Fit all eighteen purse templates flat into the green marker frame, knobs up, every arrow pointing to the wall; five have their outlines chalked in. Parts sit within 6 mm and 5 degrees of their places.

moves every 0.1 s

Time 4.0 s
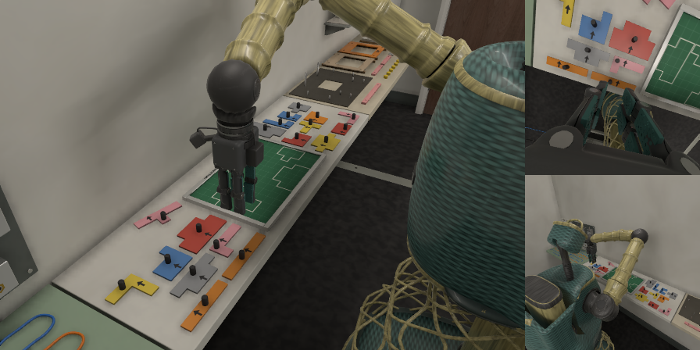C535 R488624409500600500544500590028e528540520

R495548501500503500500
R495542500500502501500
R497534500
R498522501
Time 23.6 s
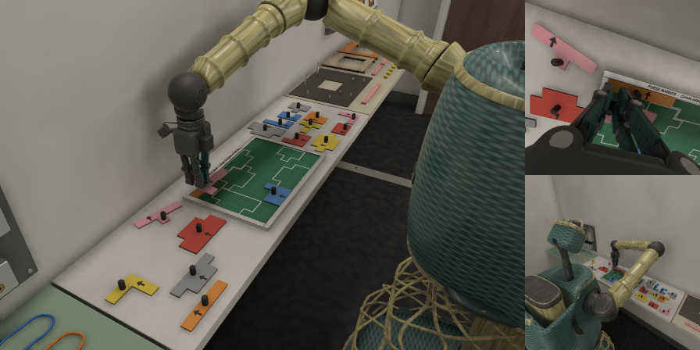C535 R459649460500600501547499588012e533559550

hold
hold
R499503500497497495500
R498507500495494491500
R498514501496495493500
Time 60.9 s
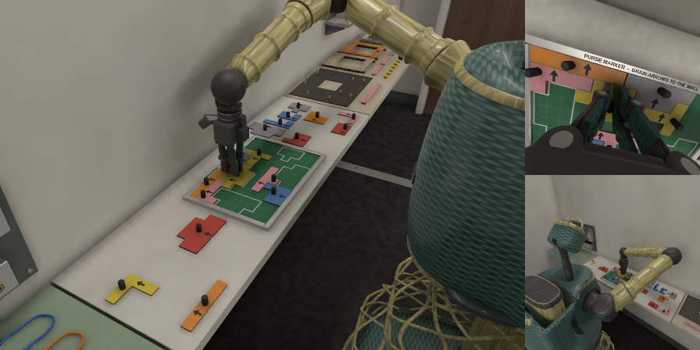C535 R479656485500600500548500588012e553560573

R500502500501500500514
R500502500501500500509
hold
hold
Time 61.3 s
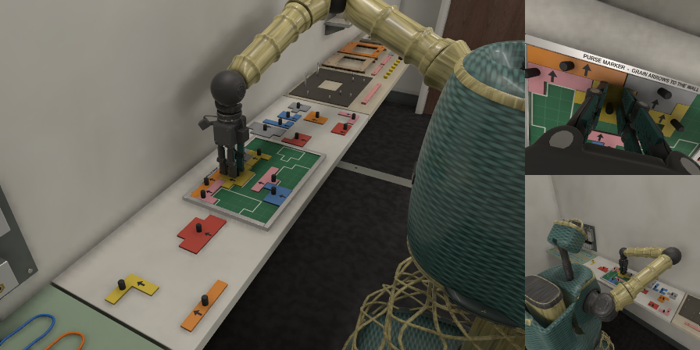C535 R479656485500600501548499588026e552560572

hold
hold
hold
hold
R500495500500500500507
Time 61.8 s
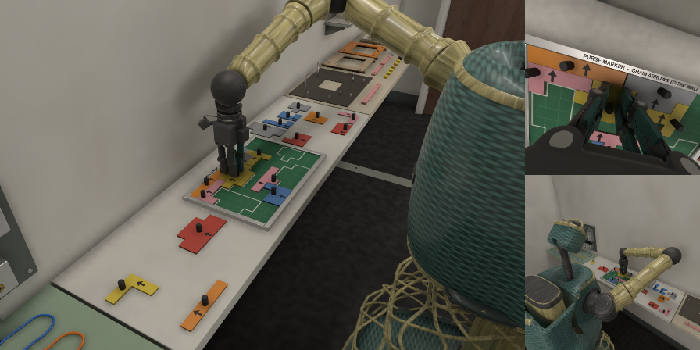C535 R479656485500600501548499588021e552560572

R500487500
R497479494
R492474485
R486479472
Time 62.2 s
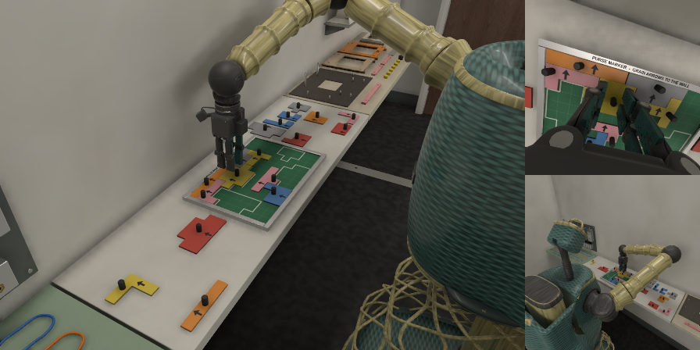C535 R477648483500600500548500588028e552556570

R479489460
R475496453
R474499451
R474500451
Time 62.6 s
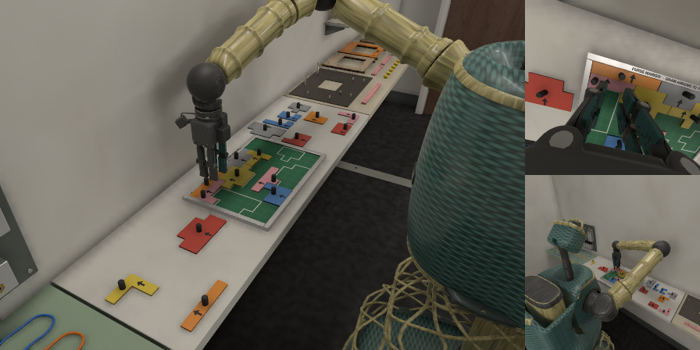C535 R469645466501600501548499588028e539555555

R474500451
R474500451
R474500451500499501500
R474501451
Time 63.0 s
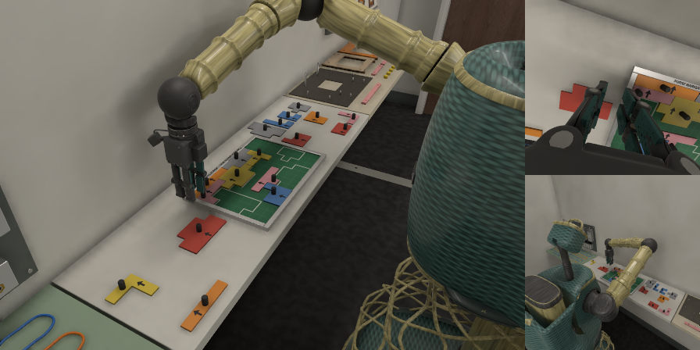C535 R456645443501600501548499588028e526557535

R474501451
R474500452
R474500452
R474500452
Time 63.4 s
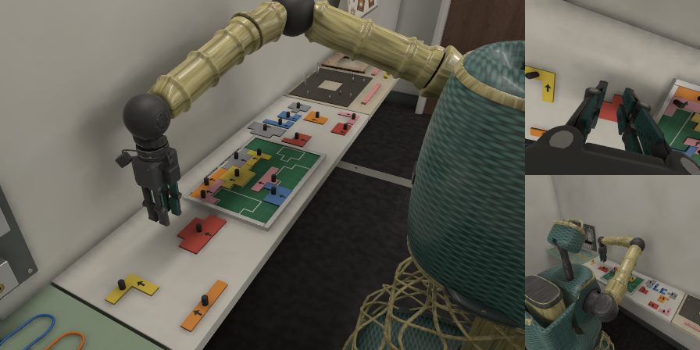C535 R445645421501600501547499588028e517562514

R474500451
R474501451
R474503452499499501500
R476507456
